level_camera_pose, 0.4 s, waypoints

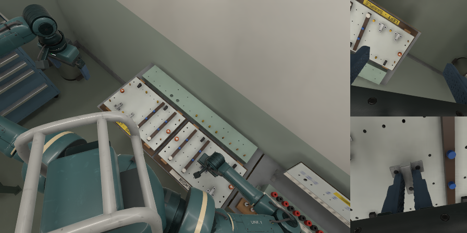R 245 995 153, 4 100 4, -75 0 66, 14. L -319 603 430, 0 100 0, -92 0 39, 110. Base. Camera 1047, 8 91 40, 100 -9 0
R561749288504600504425500566014 L420651357500600500408500539110 B500500500

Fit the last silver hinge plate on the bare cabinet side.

R554753277503600504425500566000
